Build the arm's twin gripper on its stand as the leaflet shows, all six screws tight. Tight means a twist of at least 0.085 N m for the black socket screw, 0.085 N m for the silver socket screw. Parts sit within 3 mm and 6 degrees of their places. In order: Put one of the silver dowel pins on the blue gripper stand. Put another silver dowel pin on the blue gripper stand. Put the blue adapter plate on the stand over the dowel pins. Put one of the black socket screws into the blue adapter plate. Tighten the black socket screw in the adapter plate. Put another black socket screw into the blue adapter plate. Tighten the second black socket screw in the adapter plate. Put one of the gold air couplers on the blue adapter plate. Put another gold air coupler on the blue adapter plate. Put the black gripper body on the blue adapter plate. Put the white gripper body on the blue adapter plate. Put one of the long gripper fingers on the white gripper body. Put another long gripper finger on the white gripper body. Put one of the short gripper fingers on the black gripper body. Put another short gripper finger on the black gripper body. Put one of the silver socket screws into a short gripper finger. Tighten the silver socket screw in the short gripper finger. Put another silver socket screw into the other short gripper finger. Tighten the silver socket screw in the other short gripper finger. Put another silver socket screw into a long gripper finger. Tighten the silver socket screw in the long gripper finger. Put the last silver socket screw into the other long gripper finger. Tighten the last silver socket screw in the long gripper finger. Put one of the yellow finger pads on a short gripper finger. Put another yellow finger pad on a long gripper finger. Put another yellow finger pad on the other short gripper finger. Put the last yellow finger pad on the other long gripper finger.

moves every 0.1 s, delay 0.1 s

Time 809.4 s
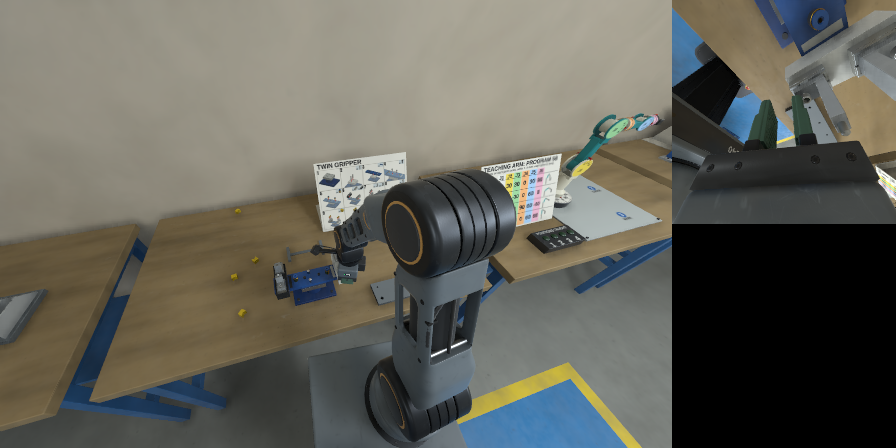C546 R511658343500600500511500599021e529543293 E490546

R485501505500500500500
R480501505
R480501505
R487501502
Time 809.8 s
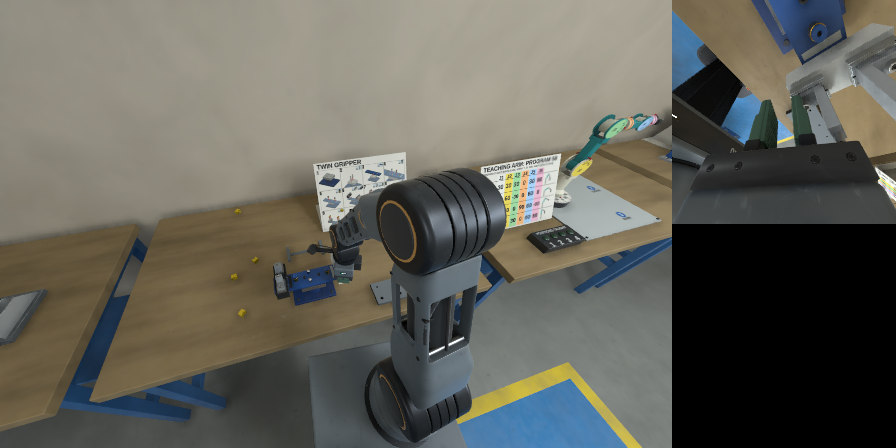C546 R507658344500600499511501599021e527543294 E490546

R496500499
R512500497
R525500497
R521500499
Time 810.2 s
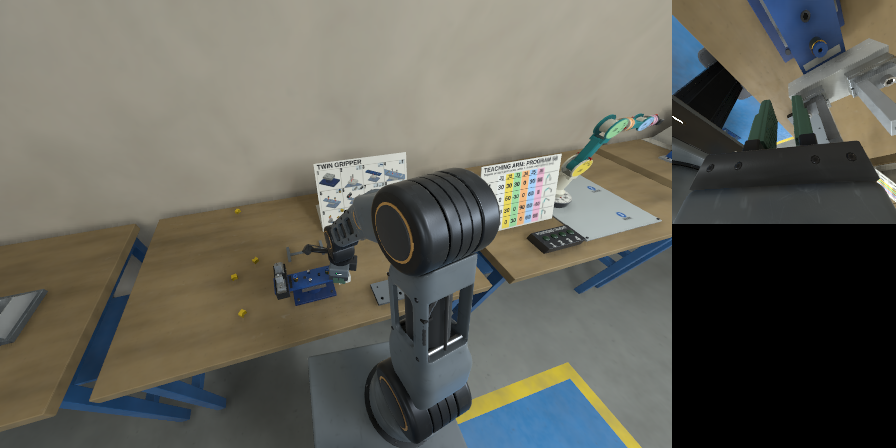C546 R506658344500600499511501599022e527543293 E490546

R508500503
R495500504
R488500504
R483500505
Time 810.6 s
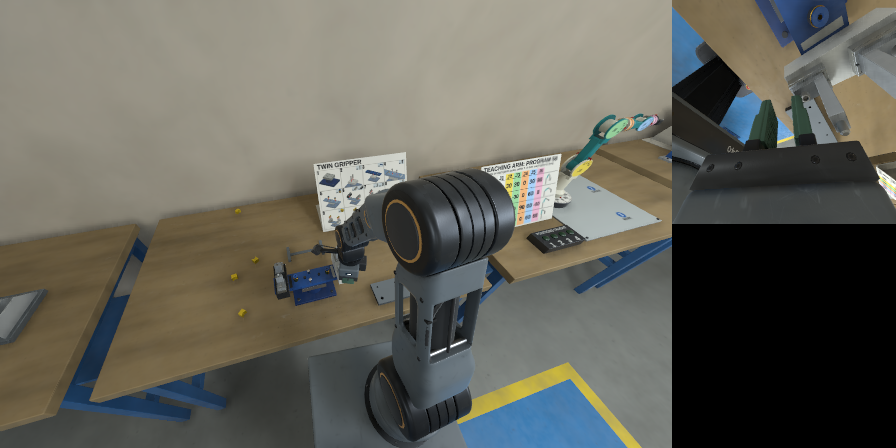C546 R511658344500600499511501599021e529543293 E490546

R483500504
R488500502
R496500499
R510498497
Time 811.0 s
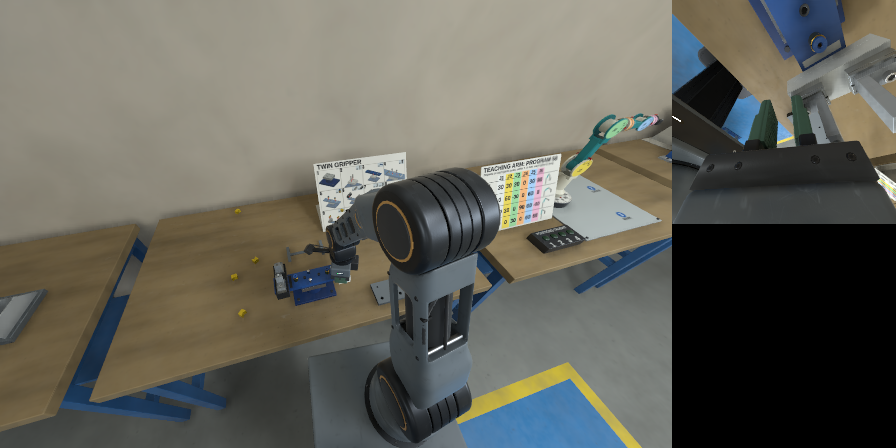C546 R506659344500600499511501599021e527544294 E490546

R521497497
R518498500
R506500503
R496501504
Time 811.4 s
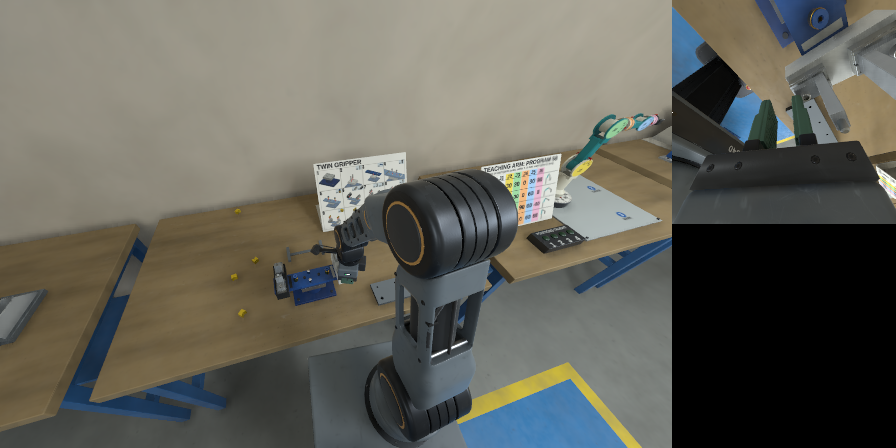C546 R511658343500600499511501599021e529543292 E490546

R492501504
R489502504
R489502504
R489502504
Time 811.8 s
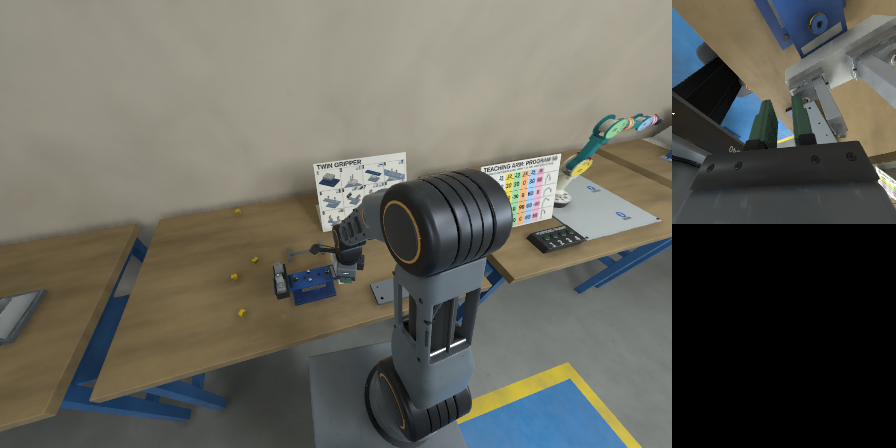C546 R509658344500600499511501599021e528543293 E490546

R489501504
R489501504
R489501504
R491501504
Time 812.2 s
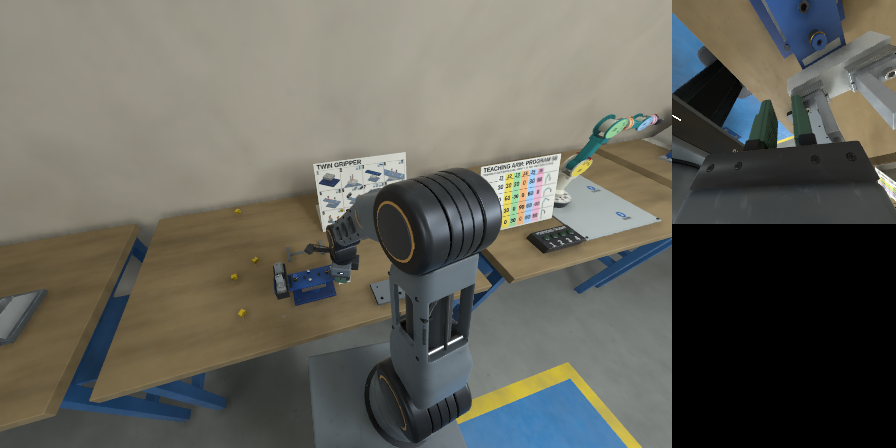C546 R506658344501600499511501599021e527544294 E490546

hold
hold
hold
R497500501
R498499499
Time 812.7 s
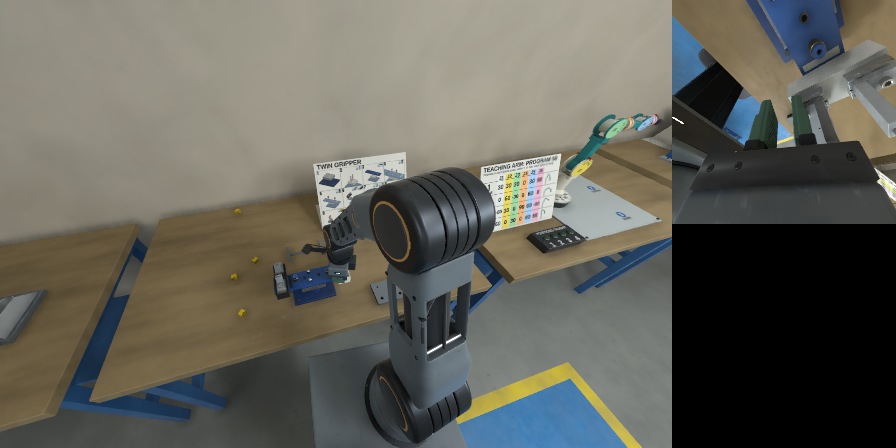C546 R504659344500600499511501599021e526544295 E490546

R500494497501504500500
R504490496500511500500
R511491497500525500500
R515496499500538500500
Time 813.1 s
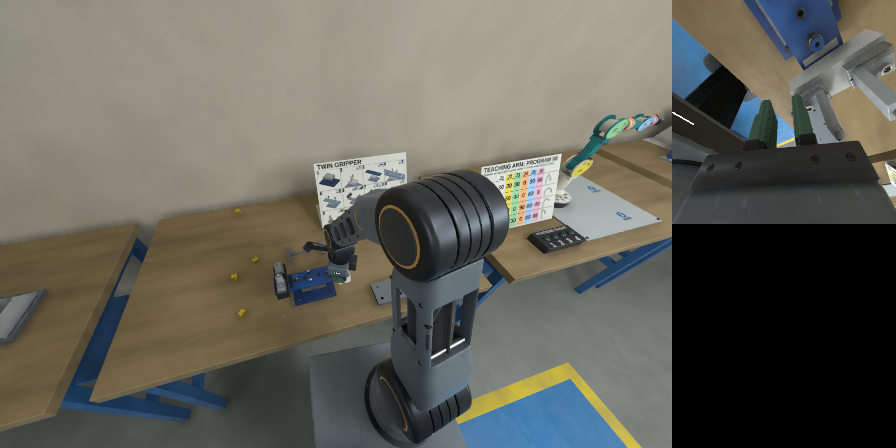C546 R505656343500600499522501597022e527543292 E490546

R513500506500543500500
R508502513500541500500
R504507513500530500500
R502511508500517500500
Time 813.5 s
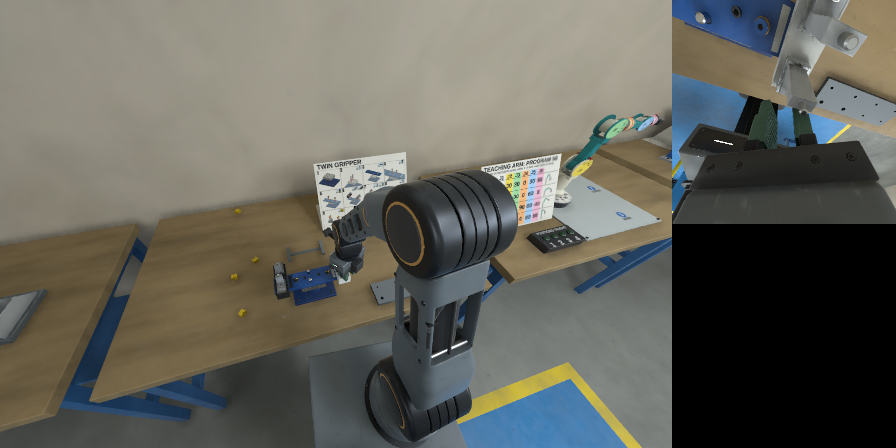C546 R510656346500600499573501569022e529543292 E490546

R500508503
hold
R500500500500500500500
hold
R500500500500500500478
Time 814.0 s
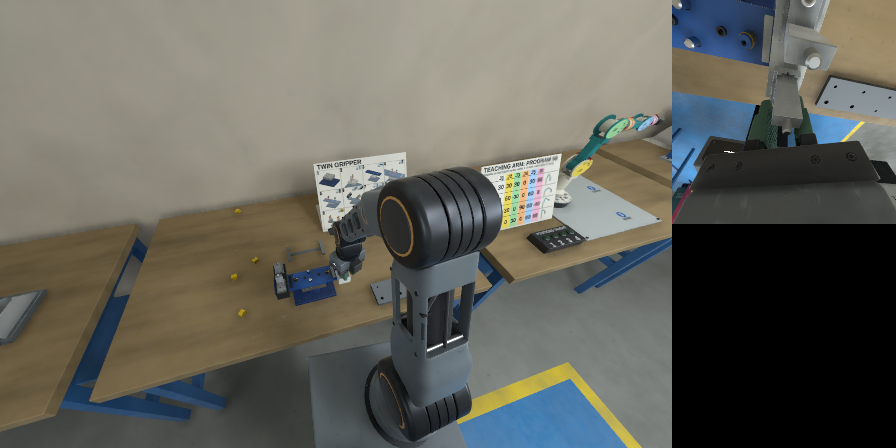C546 R510659347500600499579501561022e528544296 E490546

hold
hold
hold
hold
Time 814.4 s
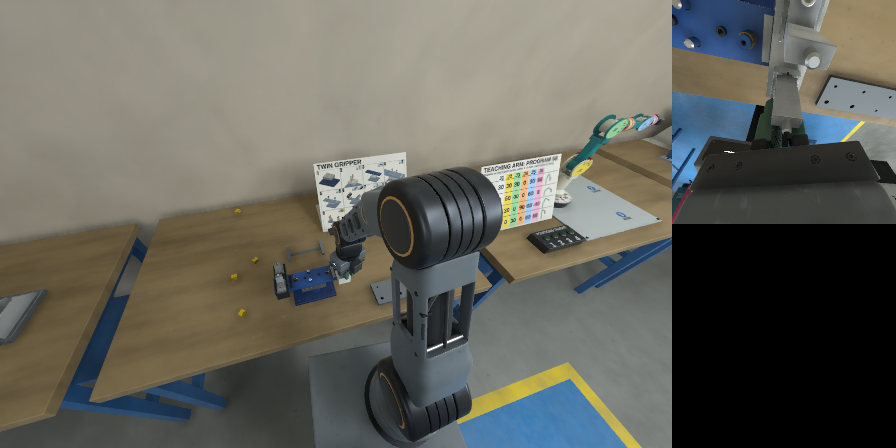C546 R510659347500600499579500562008e528544296 E490546

hold
R499500499500502500500
R499500499500512500500
R498500499500523500500
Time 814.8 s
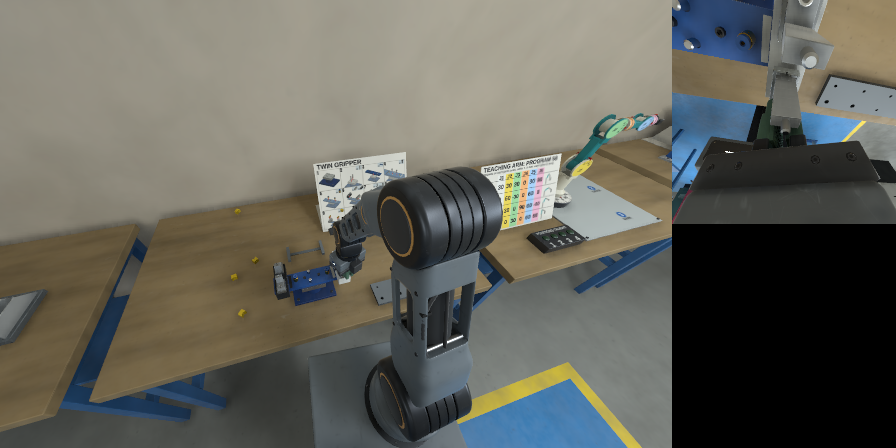C546 R510659347500600500581500559008e528544295 E490546

R497500499500528500500
R497500499500529500500
R497500499500530500500
R497500499500530500500
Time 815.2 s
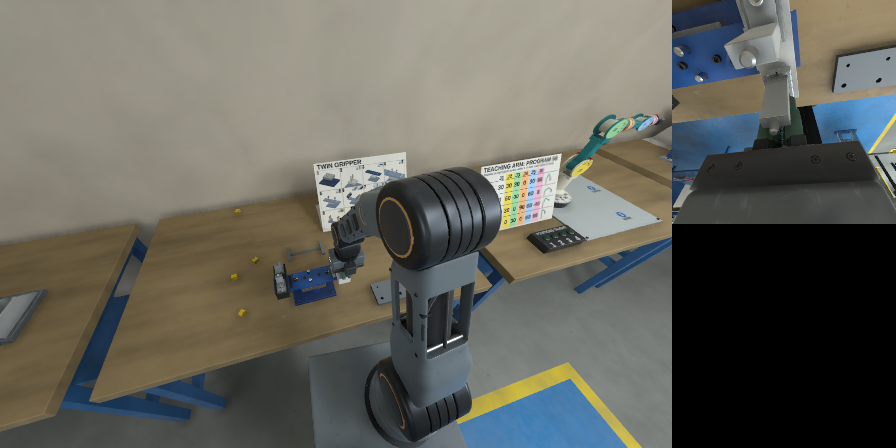C546 R509659347500600500597500523008e528544295 E490546

R497500500500530500500
R497500500500528500500
R498500500500519500500
hold
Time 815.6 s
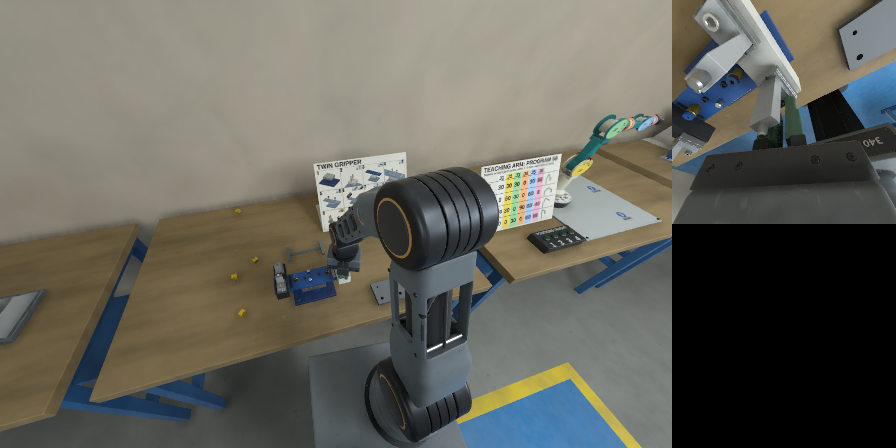C546 R508659347500600500599500483008e527544295 E490546

hold
hold
R500500500500500500510
R500500500500500500508
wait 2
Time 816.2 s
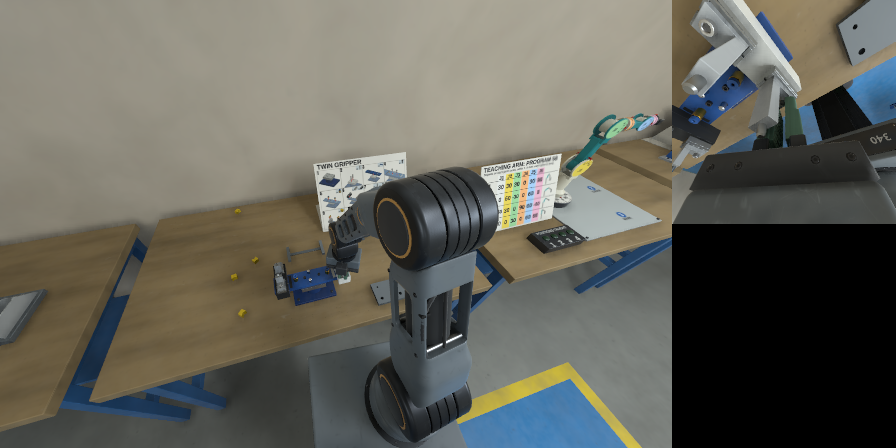C546 R508659347500600500598500480010e527544295 E490546

hold
hold
R501500500500491500500
R503500500500473500500
R505500500500460500500
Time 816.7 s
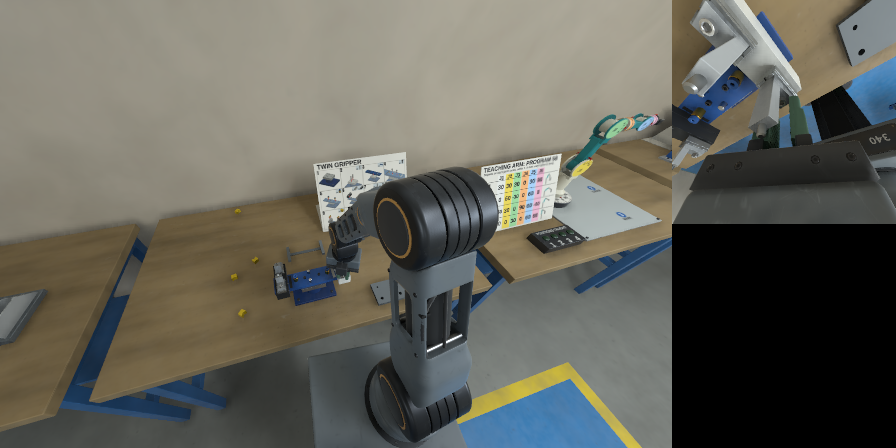C546 R508659347500600500599500484016e527544295 E490546

R505500501500456500500
R505500502500455500500
R504500503500455500500
R503500502500465500500
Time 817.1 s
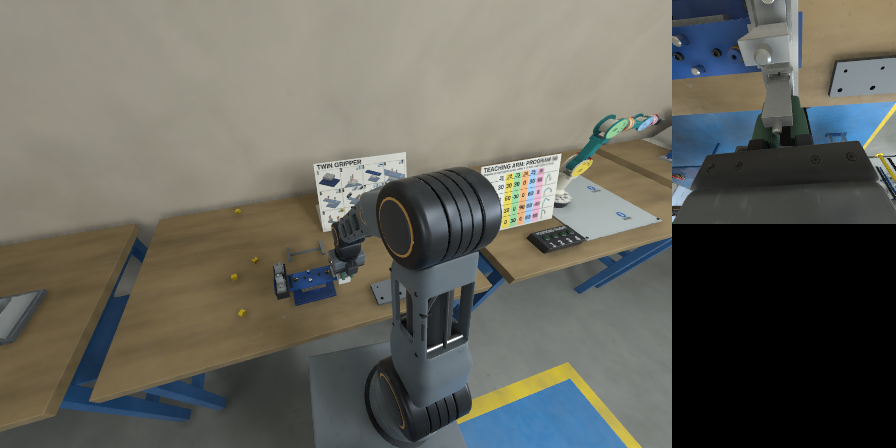C546 R510659347500600500590500544016e528544295 E490546

R501500501500483500500
hold
hold
R500500500500500500484
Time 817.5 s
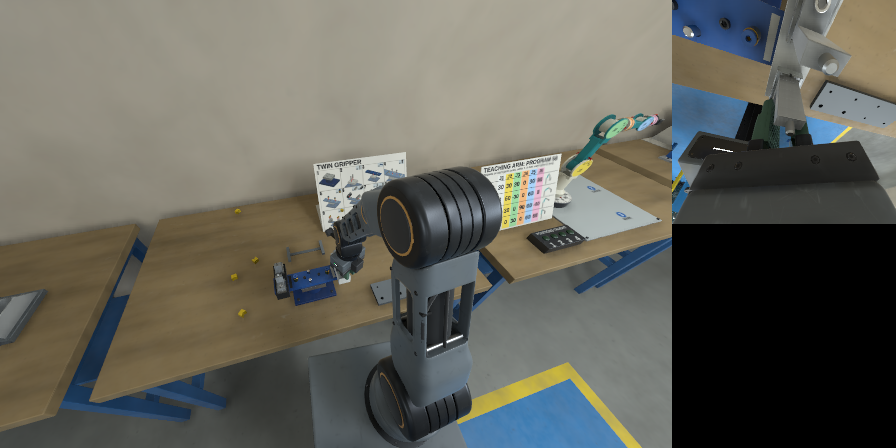C546 R510659348500600500571500570016e528544296 E490546

hold
hold
hold
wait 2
R500500499500502500500
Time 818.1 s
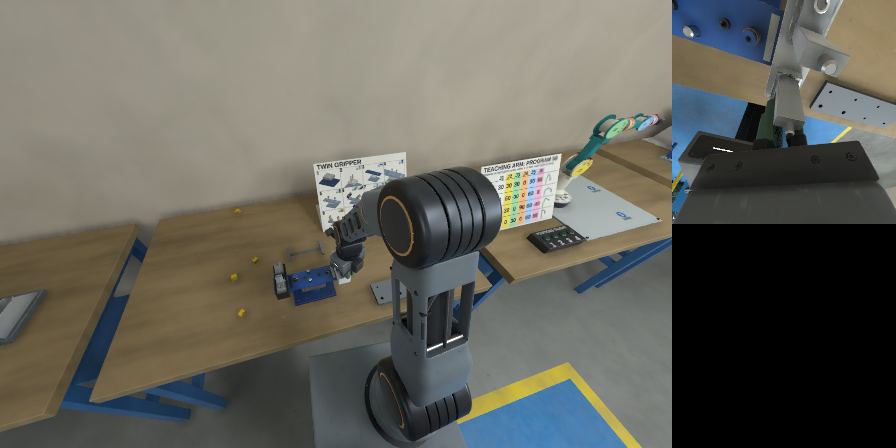C546 R510659348500600500571500570008e528544296 E490546

R499500498500514500500
R498500498500527500500
R497500498499533500500
R497500498499534500500
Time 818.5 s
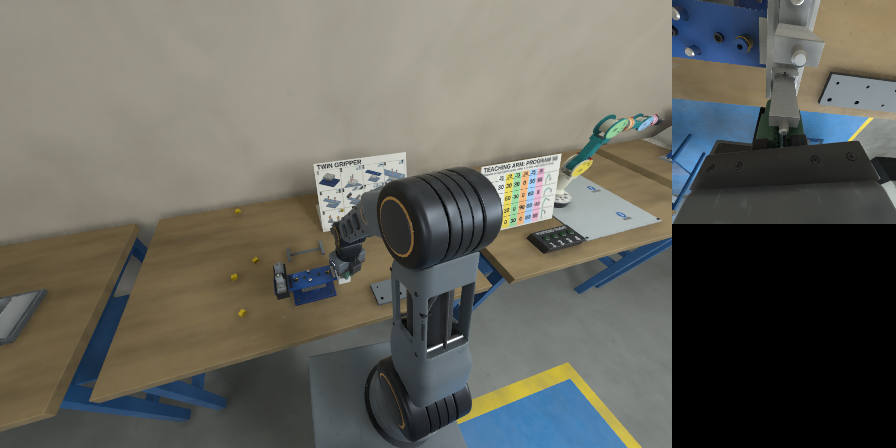C546 R510659347500600500586500550009e528544296 E490546

R496500499500534500500
R496500499500534500500
R496500500500533501500
R497500500500531500500
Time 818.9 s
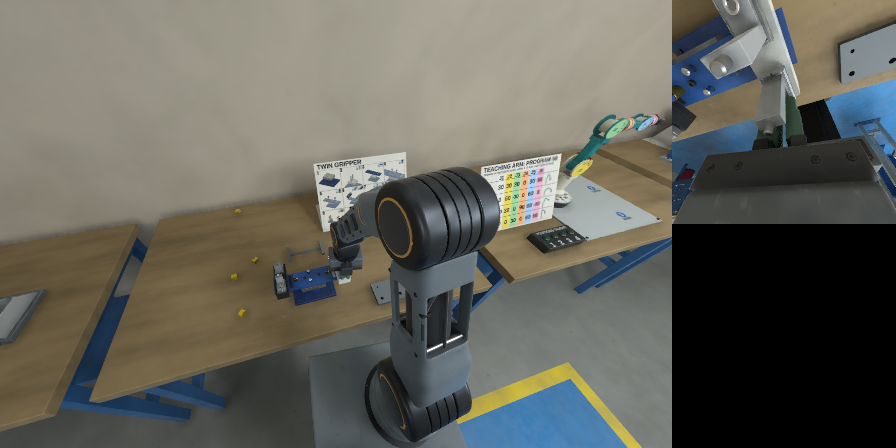C546 R508659347500600499600500503008e527544295 E490546

R498500500500520500500
hold
hold
hold
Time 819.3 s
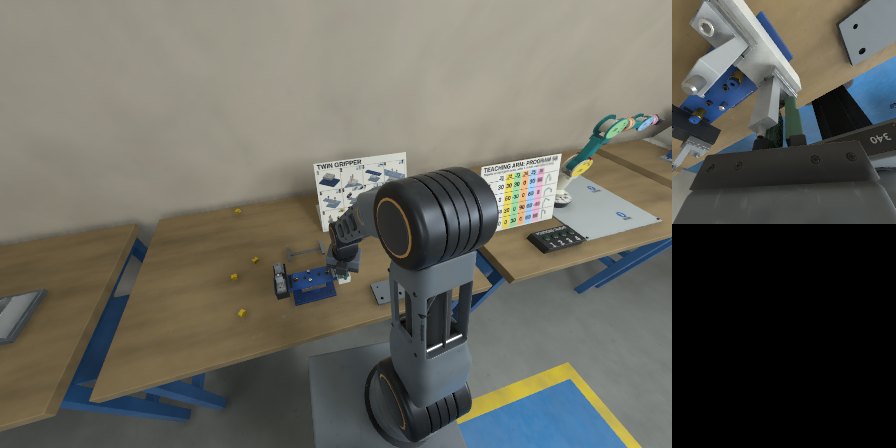C546 R508659347500600499598500480008e527544295 E490546

R500500500500500500535
hold
hold
hold
hold
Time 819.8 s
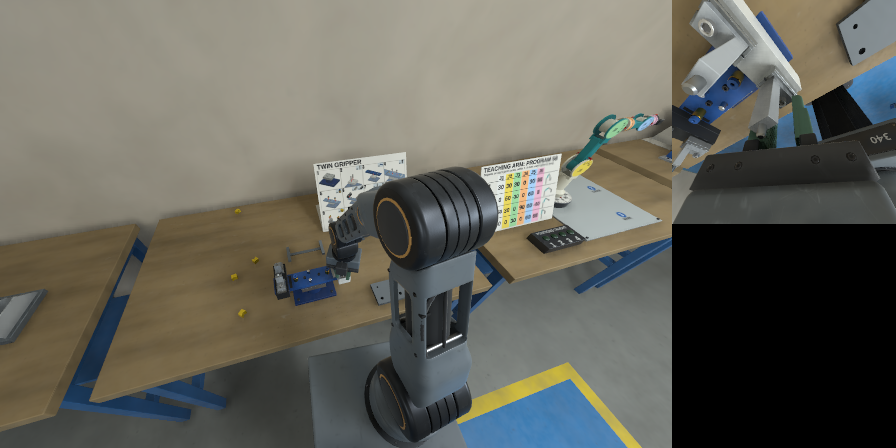C546 R508659347500600499598500480026e527544295 E490546

hold
hold
hold
R499494499
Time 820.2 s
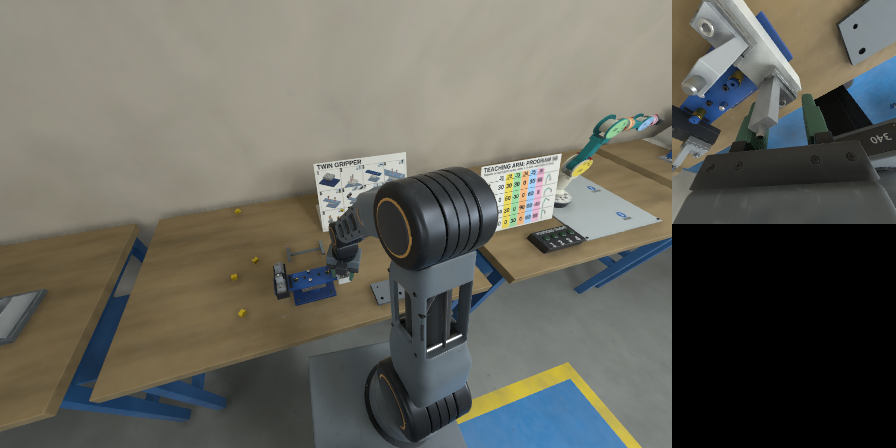C546 R508659347500600499598500480043e527544295 E490546

R498484498500499500500
R489477492500495500500
R476478482500491500500
R464484475500487500500
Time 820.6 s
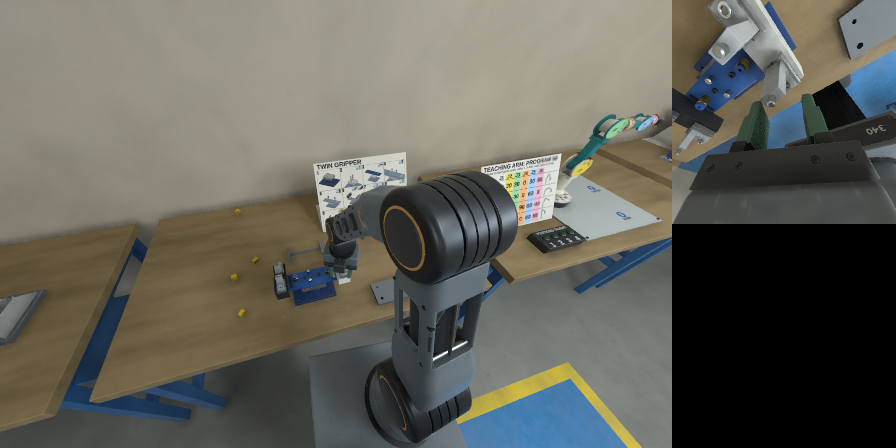C546 R504652345500600500599500485043e528542291 E490546

R457490472500484500500
R454495473500482500500
R451499475499480501500
R449503479499478501500
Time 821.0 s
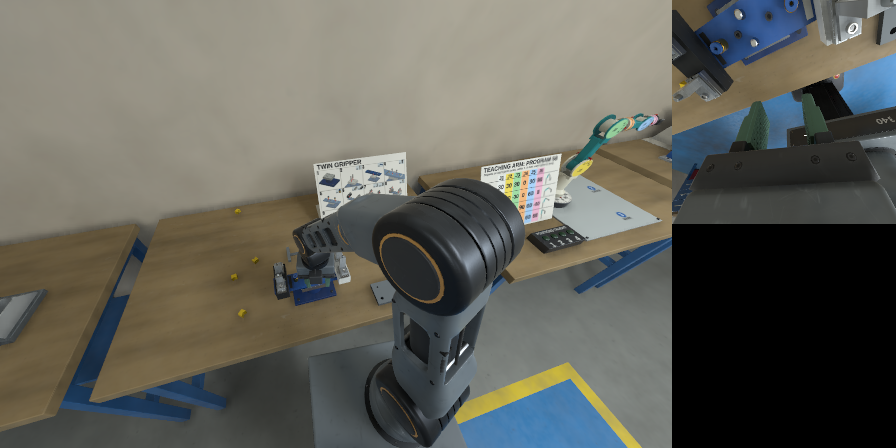C546 R486648333501600500600499508043e526541284 E490546

R447506482500477500500
R446508485500476500500
R446510488499475501500
R446512492499475501500
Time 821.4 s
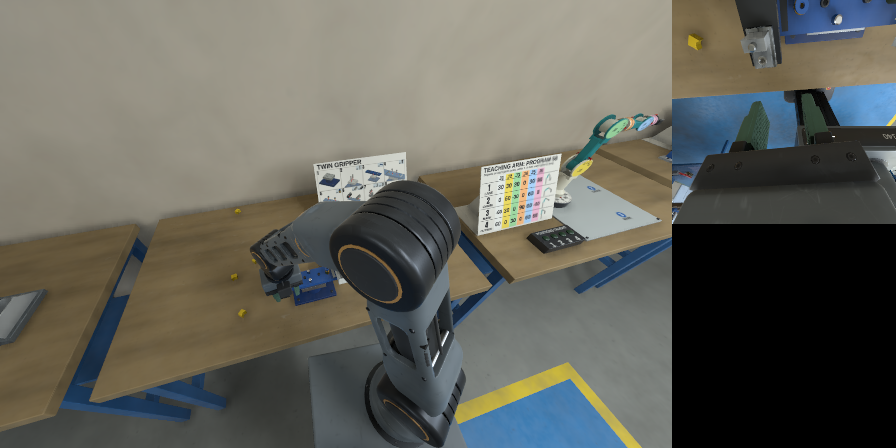C546 R464650326501600500591499541043e516544286 E490546

R446515496500475501500
R446518499500476501500
R447521503500476501500
R449524506500477501500
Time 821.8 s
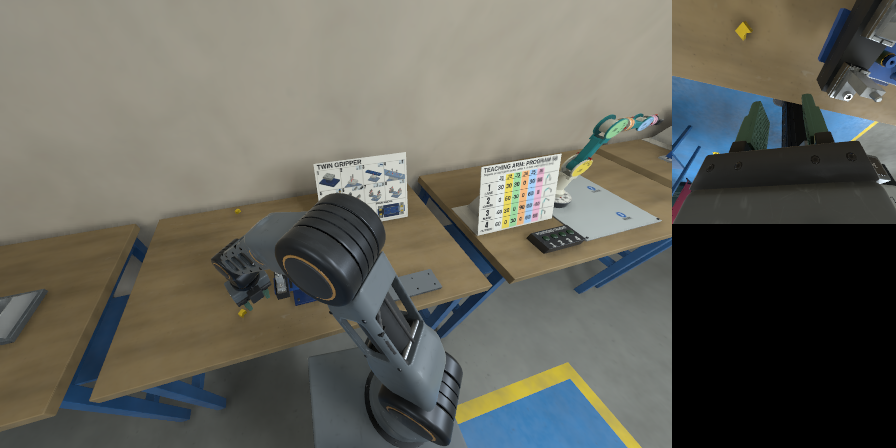C546 R442657324501600500571500570043e501551291 E490546

R452527508500479501500
R456533509500481500500
R461540509500483500500
R471541508500486501500
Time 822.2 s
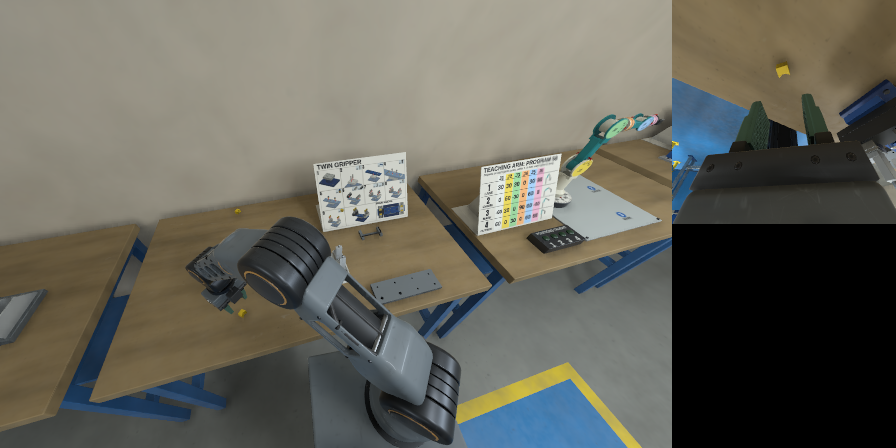C546 R423669327501600500548500588043e485566296 E490546

R485536505500491501500
R494525503500495501500
R498512502
R500503501
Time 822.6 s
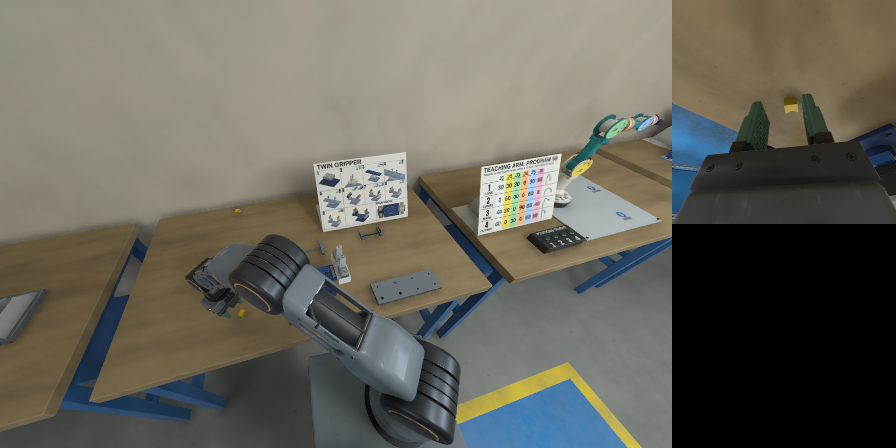C546 R417682329501600499537500593043e476579299 E490546

hold
hold
R509506499
R517511498500501500500
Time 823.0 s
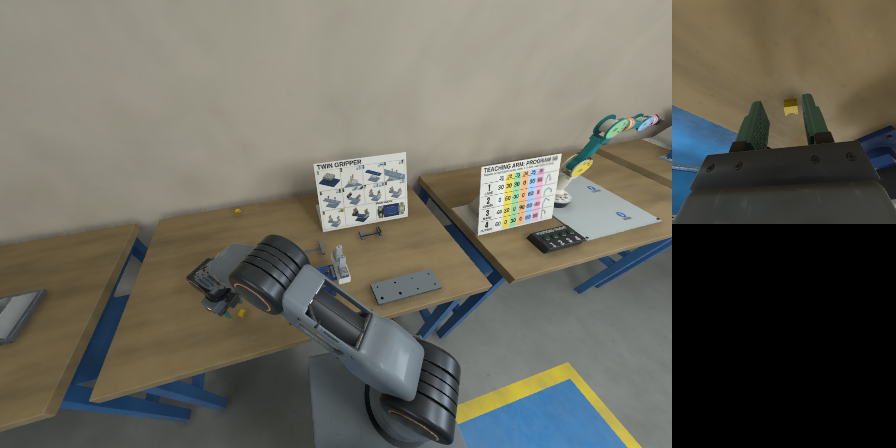C546 R417682329500600499537501593043e476579299 E490546

R516514498
R511514498
R506516499
R502515500
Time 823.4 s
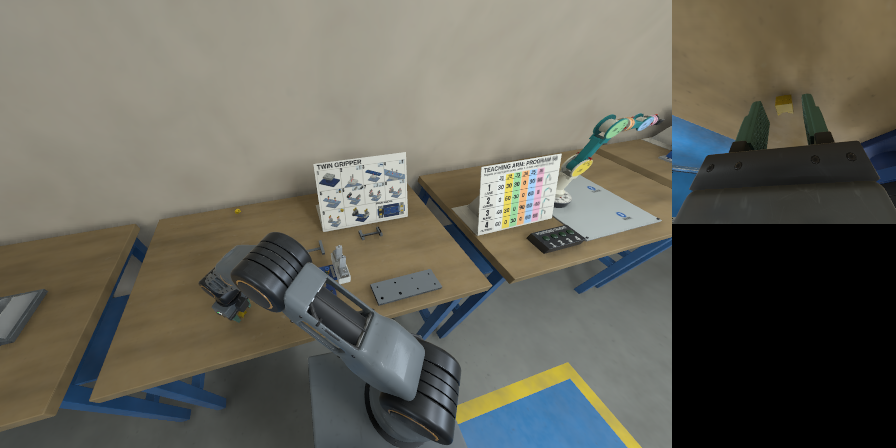C546 R423688328500600499538501593043e477578300 E490546

R500509500
hold
hold
hold
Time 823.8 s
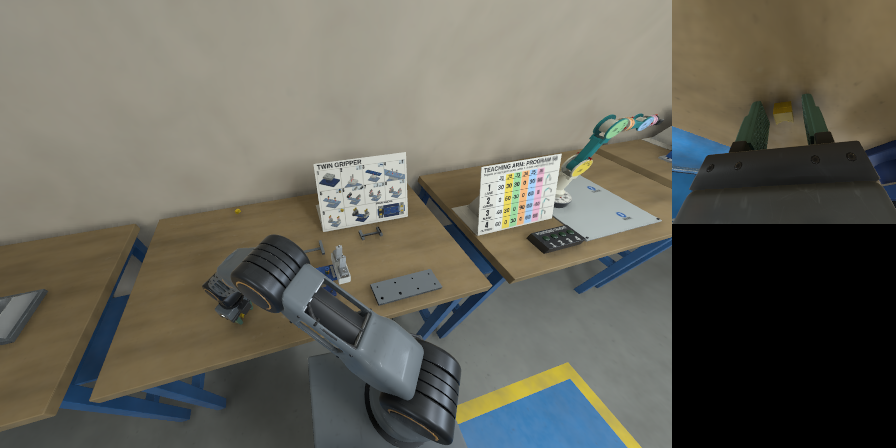C546 R423691328500600499538501593043e476581301 E490546

R500499500500502500500
hold
R500499500
R499499500500501500500
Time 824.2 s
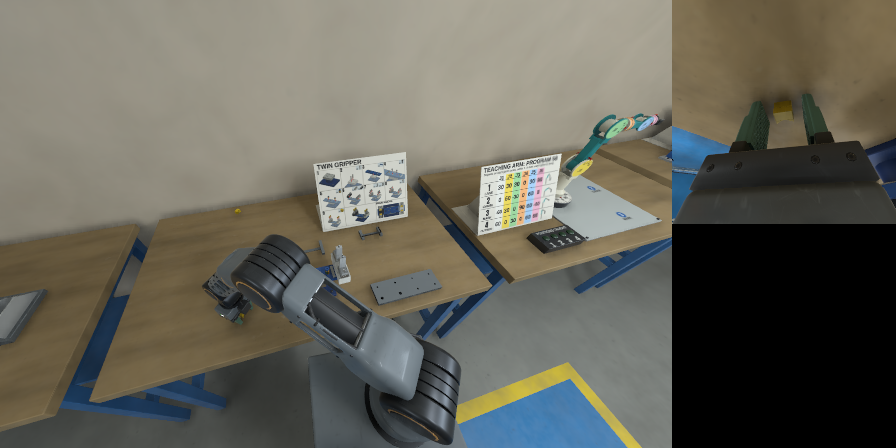C546 R423691328500600499539500592043e476581301 E490546

hold
hold
R501500500500500500460
R501500500500500500460
R500500500500500500460
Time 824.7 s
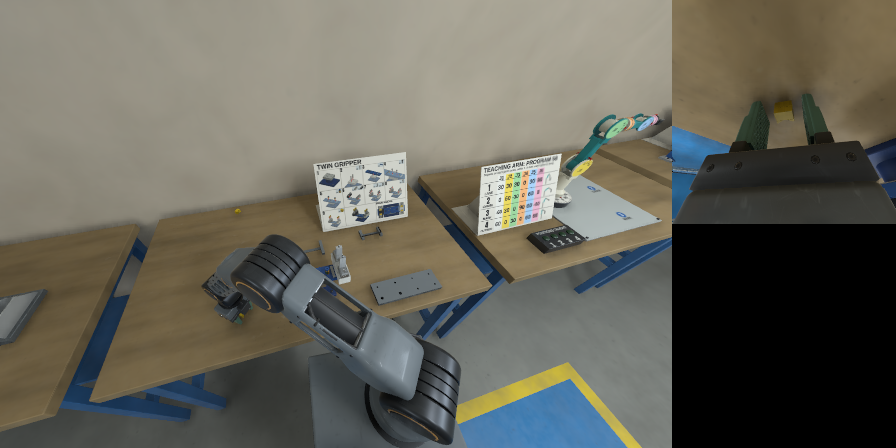C546 R423691328500600499540500592043e476580300 E490546

R500500500500500500460
hold
hold
hold
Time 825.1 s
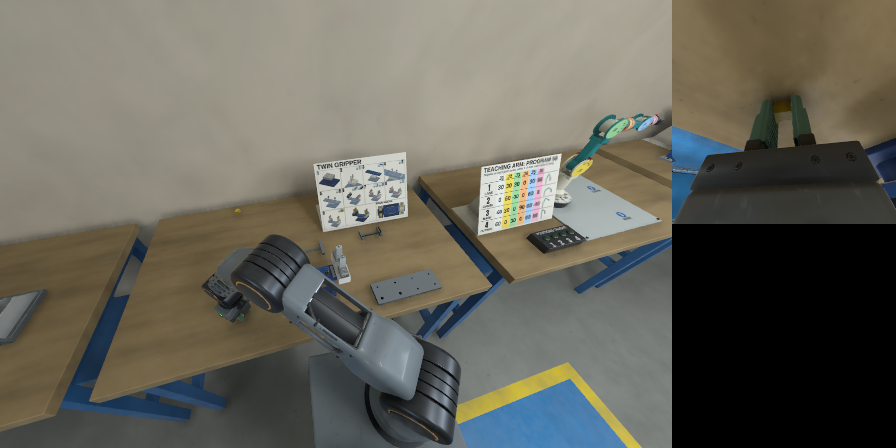C546 R423691328500600499540500592019e476581300 E490546

hold
R500497500
R503486502500502500500
R507473505500506500500
R515460510500512500500
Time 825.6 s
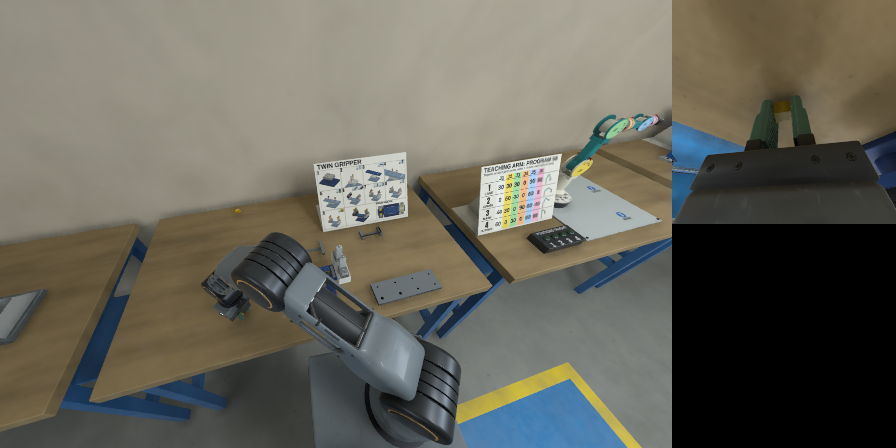C546 R424687328500600499542500591019e477579300 E490546

R522455514500518500500
R527452518500523500500
R528454519500525499500
R528454520500527499500
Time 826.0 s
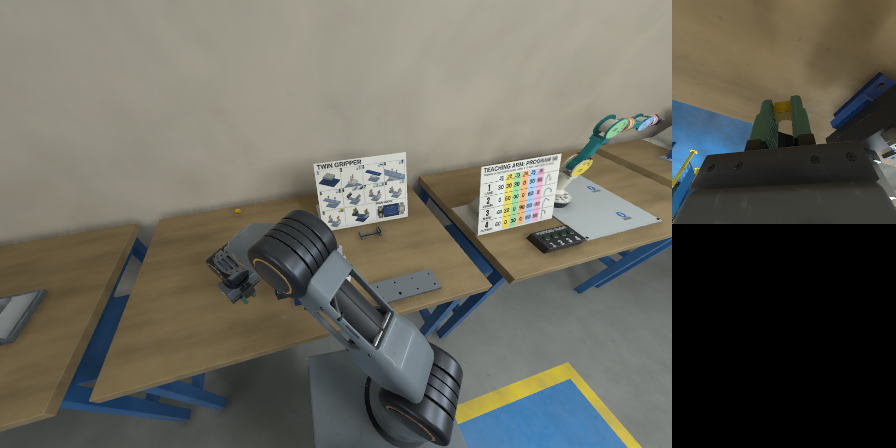C546 R433669335499600500565501576019e487566300 E490546

R530455521500528499500
R532457522500527499500
R532460522500524499500
R529470520500518500500
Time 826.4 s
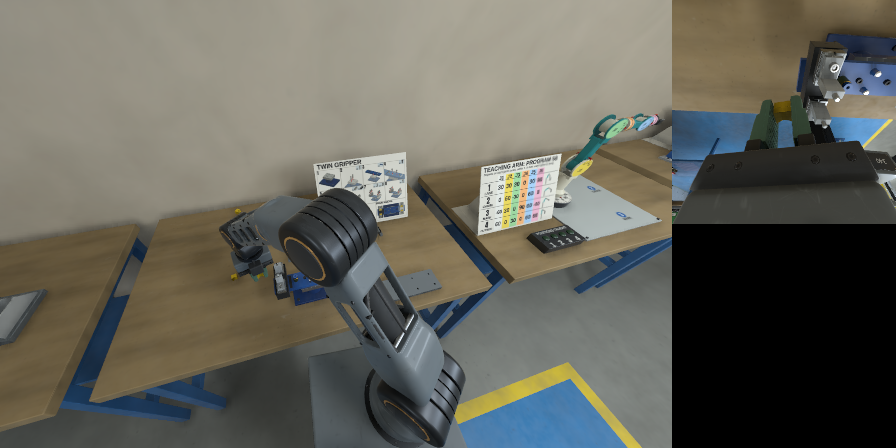C546 R445650343500600500589500546019e499555298 E490546

R525481517500513500500
R517497512500508499500
R509509507500505499500
R503510502
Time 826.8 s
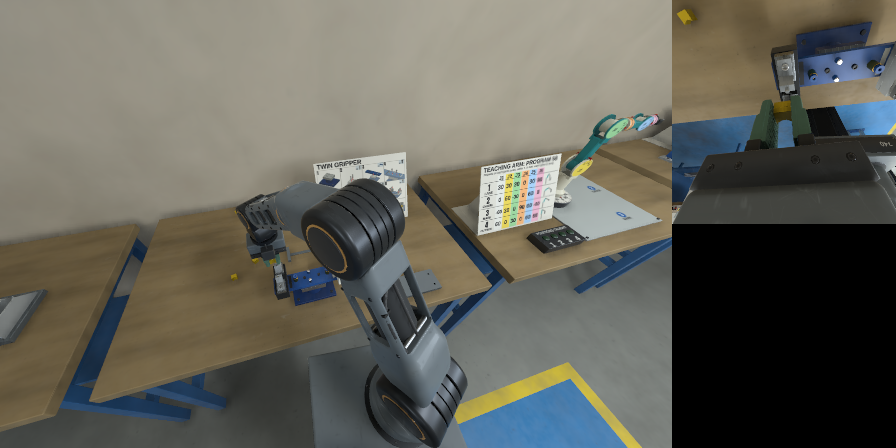C546 R454644350501600500595500530019e507551298 E490546

hold
R500500500
hold
hold
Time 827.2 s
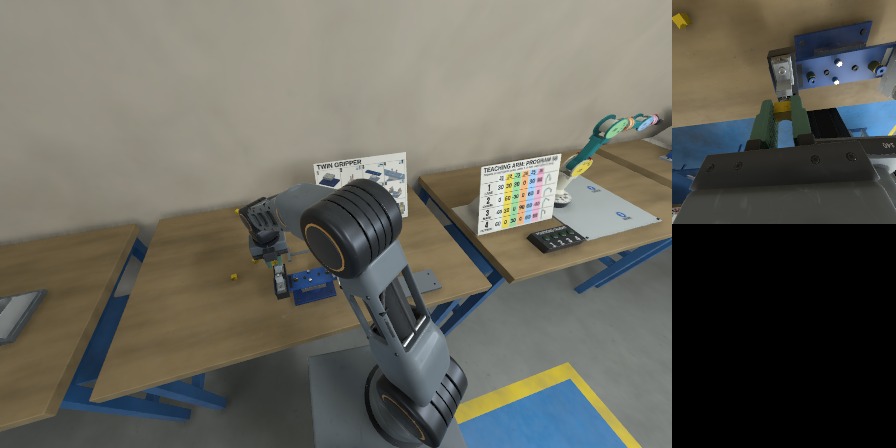C546 R455646350501600500596499529019e506552299 E490546

R500500503
R501500505500501501500
hold
hold
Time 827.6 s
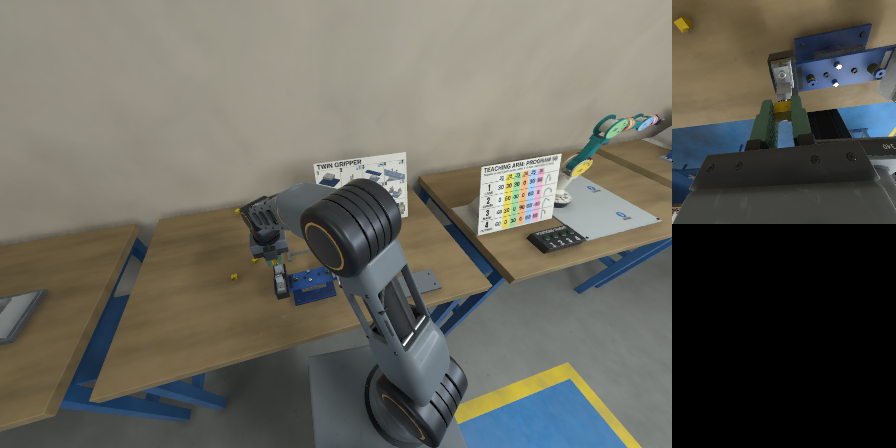C546 R455646351500600500596500528019e506552299 E490546

R500500500
hold
R500501500
R500503500
R500505500
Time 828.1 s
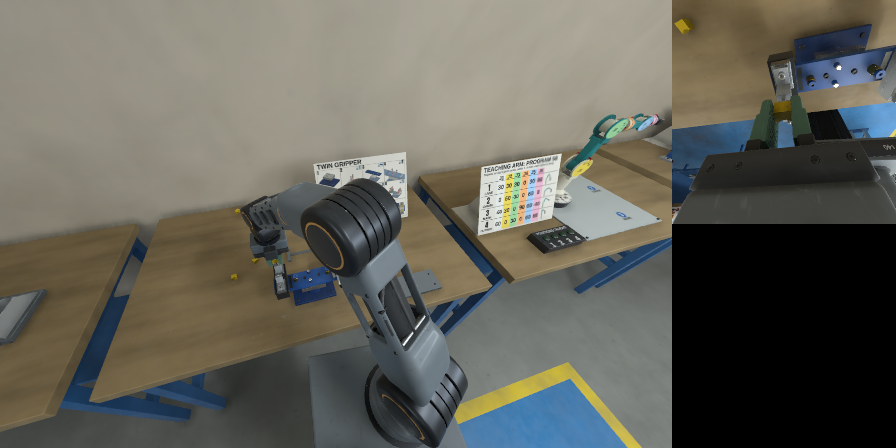C546 R455646351500600500596500528019e506552300 E490546

R500507500
R500507500
R500508500
R500509500
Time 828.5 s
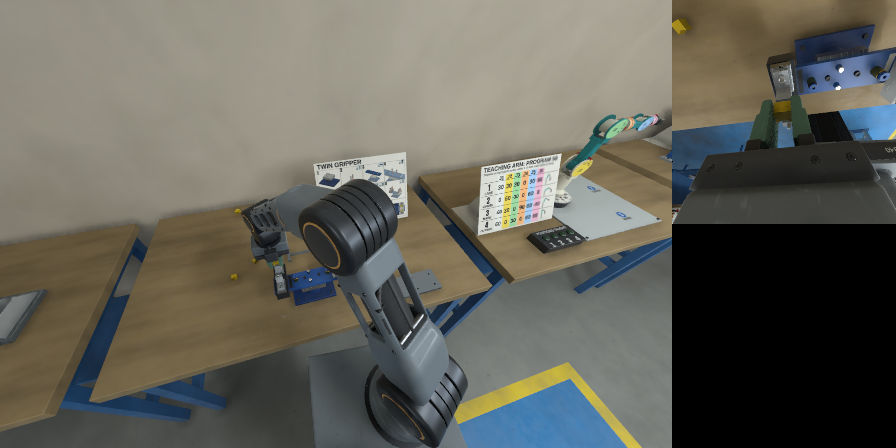C546 R455649351500600500596500528019e505553301 E490546

R500510500
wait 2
R500506501
R500503502
R500503501
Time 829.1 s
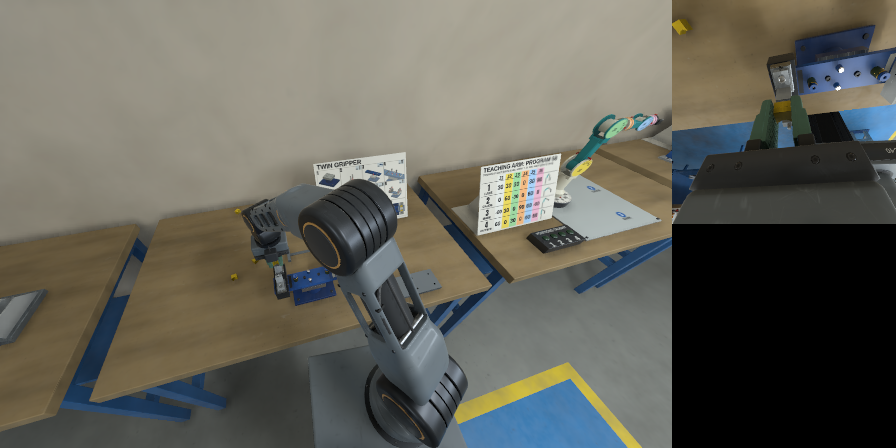C546 R455649352500600500596500528019e505553301 E490546

R501503500
R501503498
hold
R499503498
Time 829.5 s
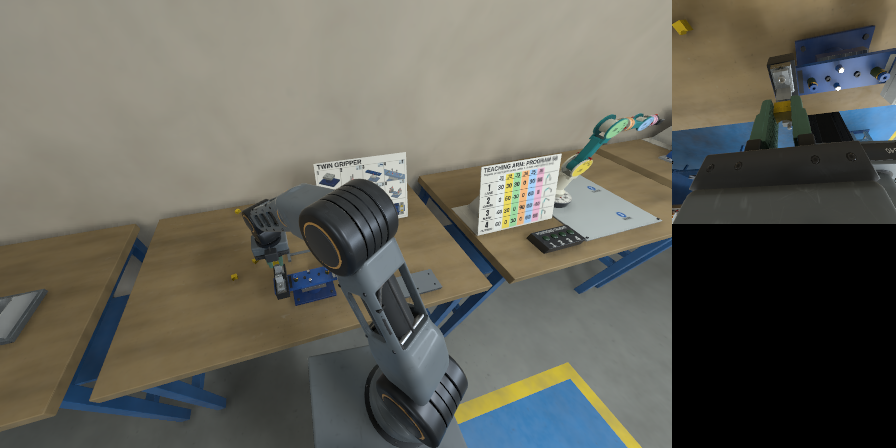C546 R455649351499600500596500528019e506553300 E490546

R498503499
R499506500
R500509500
hold
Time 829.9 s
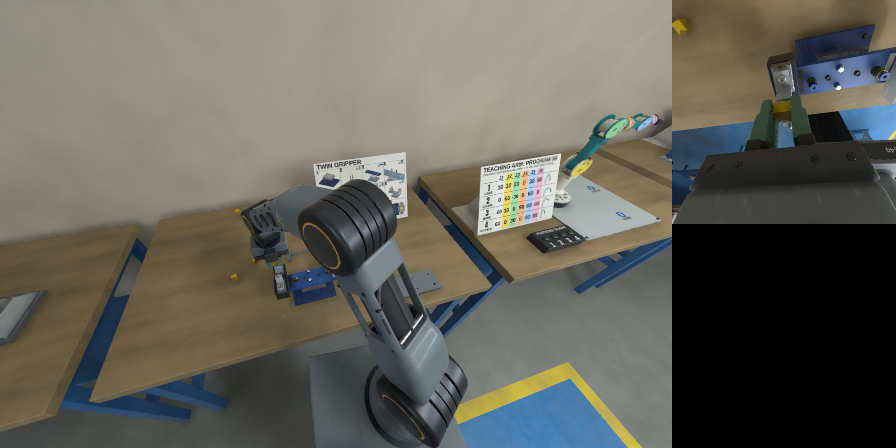C546 R454649351500600500596500528019e505553301 E490546

R500510500
hold
hold
R500503500
R500497500
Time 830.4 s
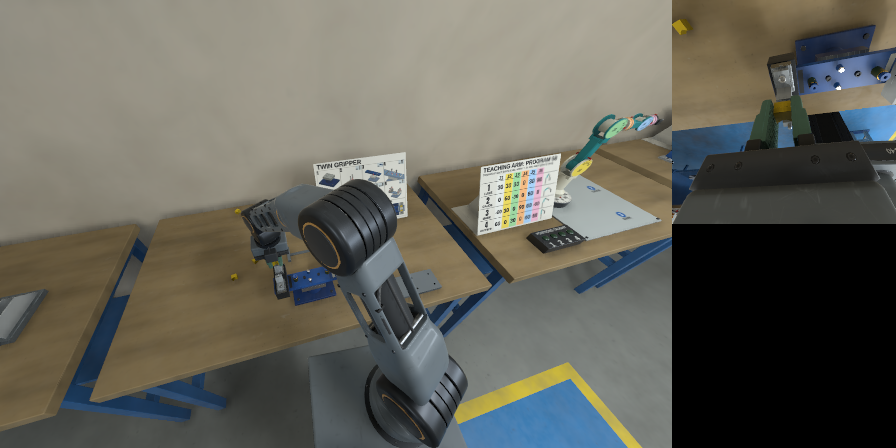C546 R454649352499600500596500528019e505553301 E490546

R500494500
R501492500
R501495500
hold
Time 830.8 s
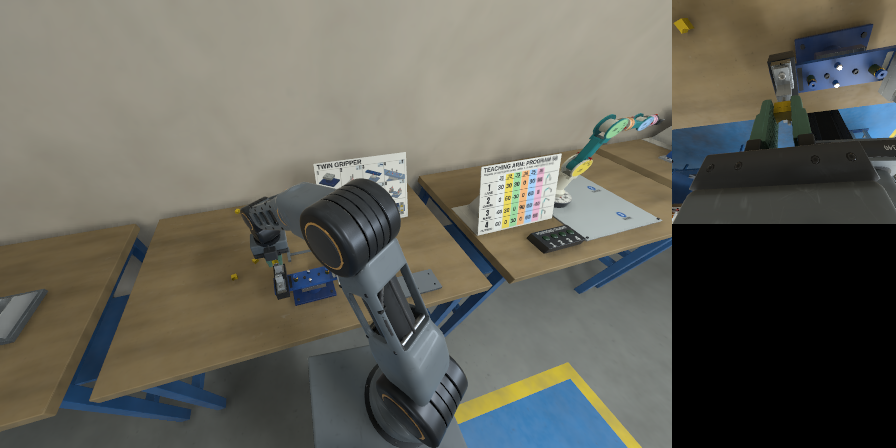C546 R455646351500600500596500528019e506552300 E490546

hold
R500502500
R500505499
R500507499
R500507500
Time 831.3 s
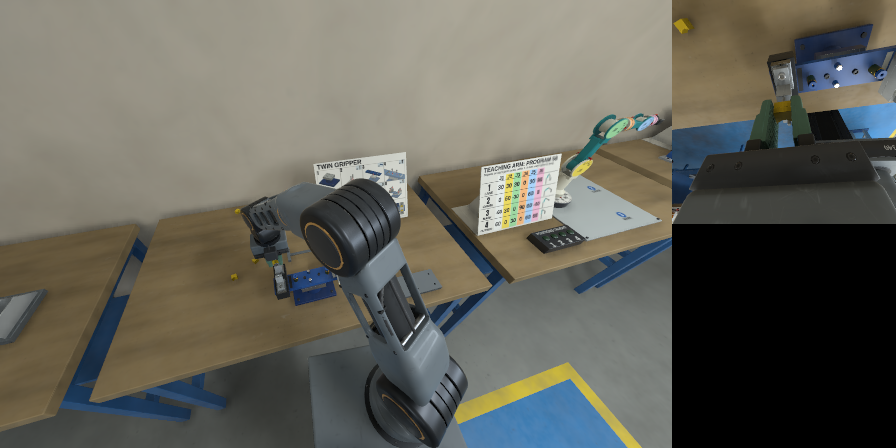C546 R455647351500600500596500528019e506552300 E490546

R500507500
R500508500
R500508500
hold
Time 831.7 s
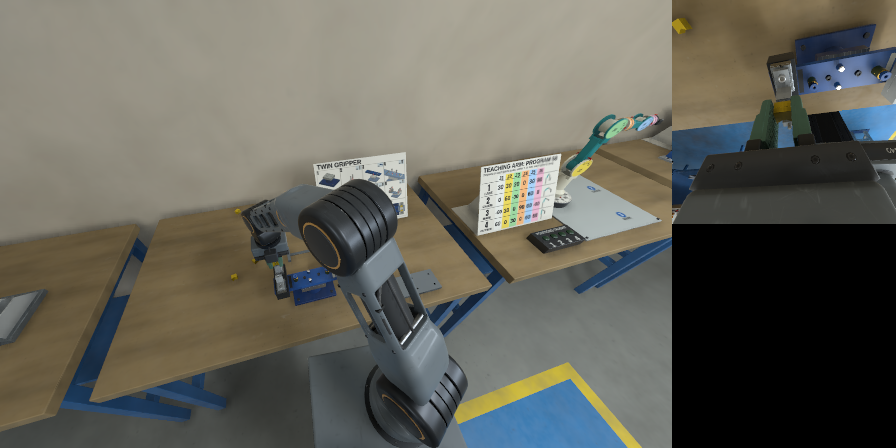C546 R455649351500600500596500528019e505553301 E490546

hold
R500505501
R500503502
R501502502
R502502501
